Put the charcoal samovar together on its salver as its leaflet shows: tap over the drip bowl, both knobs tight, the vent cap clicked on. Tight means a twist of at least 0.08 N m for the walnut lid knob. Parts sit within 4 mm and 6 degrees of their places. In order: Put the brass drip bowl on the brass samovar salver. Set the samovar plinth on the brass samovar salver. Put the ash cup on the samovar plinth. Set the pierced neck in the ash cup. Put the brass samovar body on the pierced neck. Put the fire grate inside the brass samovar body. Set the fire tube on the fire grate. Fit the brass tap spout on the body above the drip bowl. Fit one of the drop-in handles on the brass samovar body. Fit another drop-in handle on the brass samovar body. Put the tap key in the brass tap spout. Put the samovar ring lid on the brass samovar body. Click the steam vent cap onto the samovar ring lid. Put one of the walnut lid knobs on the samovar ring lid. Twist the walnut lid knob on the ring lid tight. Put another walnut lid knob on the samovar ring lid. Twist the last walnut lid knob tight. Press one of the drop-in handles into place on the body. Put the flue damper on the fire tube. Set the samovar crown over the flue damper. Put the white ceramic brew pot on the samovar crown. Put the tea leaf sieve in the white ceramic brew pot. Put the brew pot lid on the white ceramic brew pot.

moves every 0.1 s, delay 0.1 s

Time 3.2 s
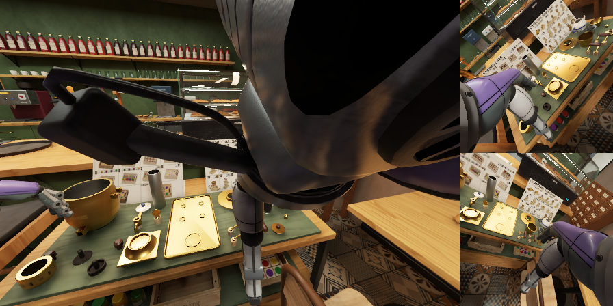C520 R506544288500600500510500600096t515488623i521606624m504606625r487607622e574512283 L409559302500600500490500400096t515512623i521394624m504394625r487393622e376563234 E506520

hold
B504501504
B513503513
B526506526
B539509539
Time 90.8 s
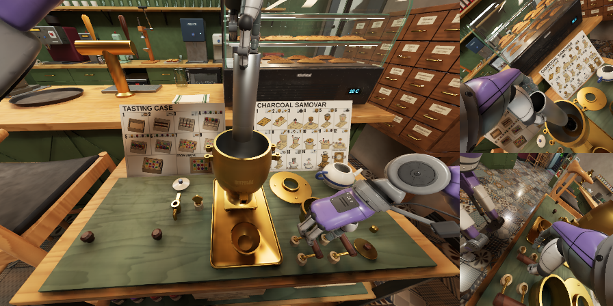C537 R553598293500600500400500495035t515522624i524572625m506572625r490540566e625534244 L507509336500600499479499402044t515484625i524424625m506425625r490458556e443500284 E492537

L499517501500499499500
L499528502
L499534501
L500539500
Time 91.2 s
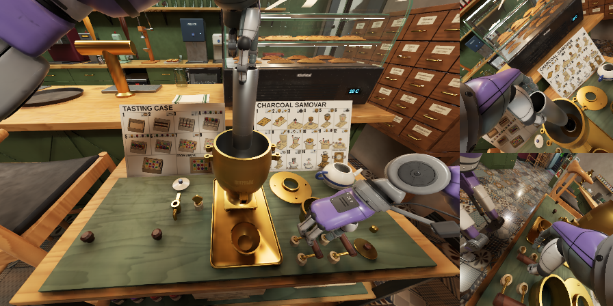C537 R553598293500600500400500495035t515522624i524572625m506572625r490540566e625534244 L507519336501600500480500402044t515484625i524424625m506425625r490458556e440506286 E492537

L500539500
L500538500
L500537500e491518503
L500534499
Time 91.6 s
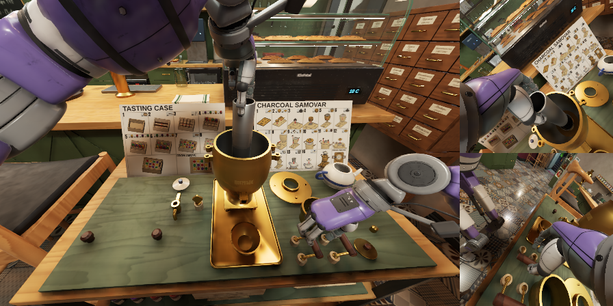C537 R553598293500600500400500495035t515522624i524572625m506572625r490540566e625534244 L507536336501600500480500402044t515484625i524424625m506425625r490458556e435516288 E492537

L500530499
L500523500
L500517500
L500514500
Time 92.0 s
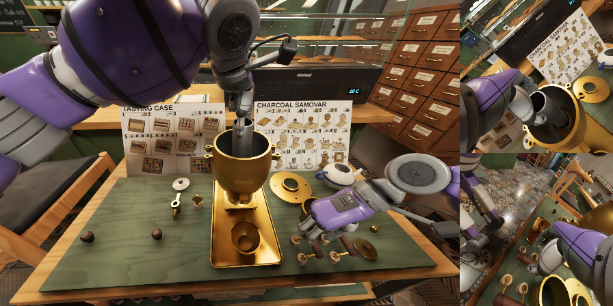C537 R553598293500600500400500495035t515522624i524572625m506572625r490540566e625534244 L507546336501600500480500402044t515484625i524424625m506425625r490458556e433522289 E492537

L500512500
L500507500
hold
hold
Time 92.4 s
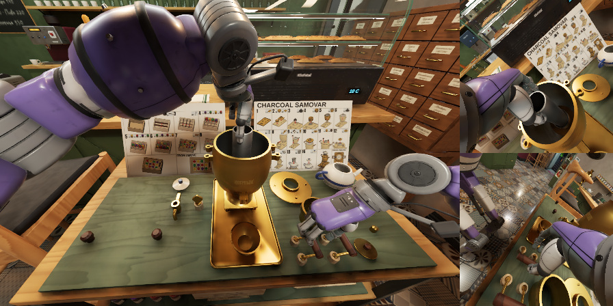C537 R553598293500600500400500495035t515522624i524572625m506572625r490540566e625534244 L507550336501600500480500402045t515484625i524424625m506424625r490458556e432524289 E492537

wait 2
L500501500t501486498i498508499m500507499
Lt499500500i500501500m500501500
Lt500501500i500499500m500499500
Lt500501500i500498500m500498500
Lt500501500i500498500m500498500
Lt500502500i500497500m500497500
Lt500507500i500491500m500492500r500501504
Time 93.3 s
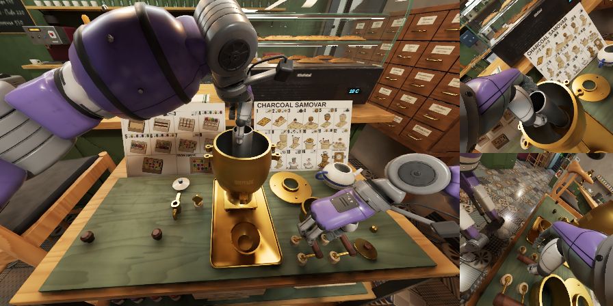C537 R553598293500600500400500495035t515522624i524572625m506572625r490540566e625534244 L507550336501600499480500402051t515487625i524421625m506422625r490458556e432524289 E492537

Li500492500m500492500r500502506
Li500495500r500502506
Lr500501506
L500494500
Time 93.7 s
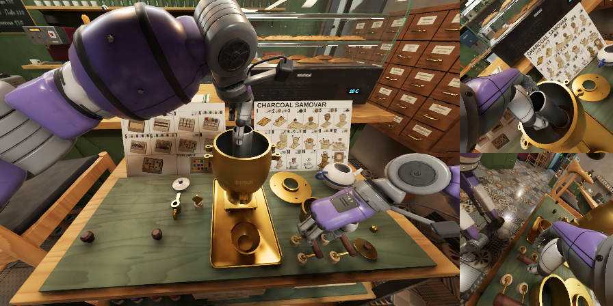C537 R553598293500600500400500495035t515522624i524572625m506572625r490540566e625534244 L507550336501600499480500402064t515493625i524413625m506414625r490460563e432524289 E492537

L500485500i499500500r500500503
L500477500
L500473500
L500472496t500499500
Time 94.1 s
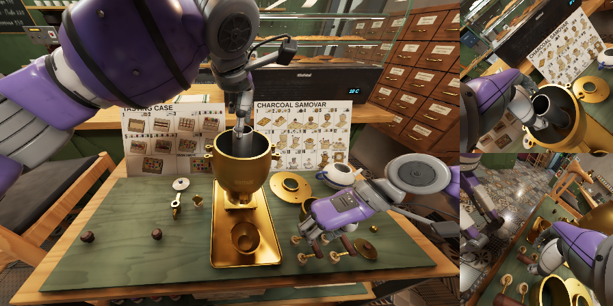C537 R553598293500600500400500495035t515522624i524572625m506572625r490540566e625534244 L506542336501600500480500402065t515493625i523413625m506414625r490460566e434520289 E492537

L501472490e503479496
L496473481500505501500e493483494
L487480471501512502500
L478494472501519503500
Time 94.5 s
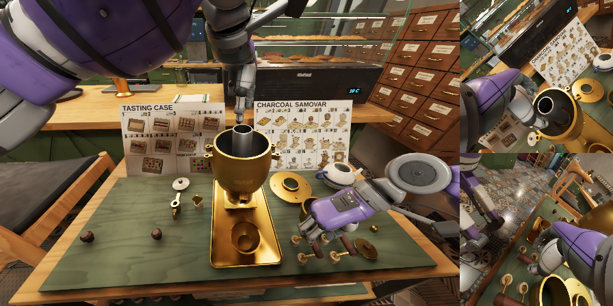C537 R553597293500600500400500495035t515522624i524572625m506572625r490540566e624534244 L505531329500600500472500404064t515493625i523413625m506414625r490460566e431514287 E492537

L471509482501525504500
L467519492502528505500
L467523497502528504500
L467524497502528504500
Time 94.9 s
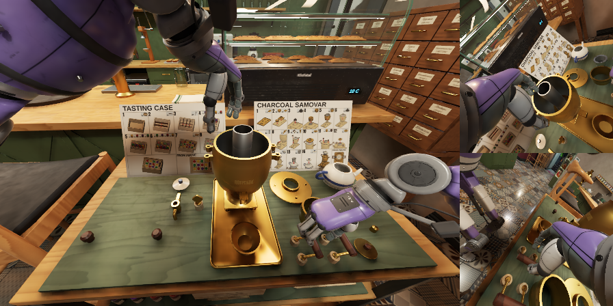C537 R553597293500600500400500495035t515522624i524572625m506572625r490540566e625534244 L492537324494600505439500421064t515493625i523413625m506414625r490460566e416523282 E492537

L467524497503528504500
L466524497504528503500
L466524498504528503500
L466525497504528502500e475521479
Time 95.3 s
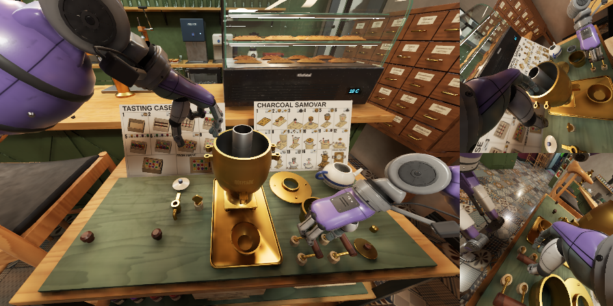C537 R553597293500600500400500495035t515522624i524572625m506572625r490540566e625534244 L478547323493599513413500451064t515493625i523413625m506414625r490460566e403534275 E492537

L467525497504528502500e478519479
L467526497504528502500e481520480
L467529498504528501500e485519482
L469535499504528501500
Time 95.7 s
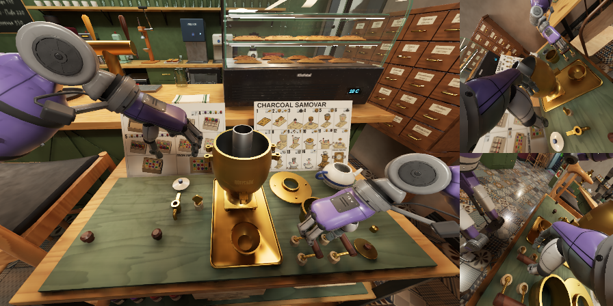C537 R553597293500600500400500495035t515522624i524572625m506572625r490540566e625534244 L464558322498598521401500489064t515493625i523413625m506414625r490460566e394542266 E492537

L470541499505528500500
L475548499505526500500
L480552500504522500500
L489553501503517500500
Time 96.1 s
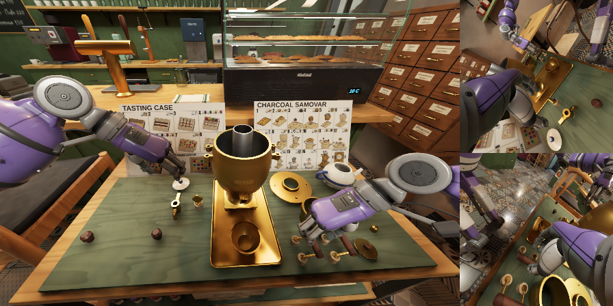C537 R553597293500600500400500495035t515522624i524572625m506572625r490540566e625534244 L454576322507596527403500525064t515493625i523413625m506414625r490460566e392552260 E492537

L496553502502512500500
L502547502501507500500e505517497
L505537502e504512498
L504523501
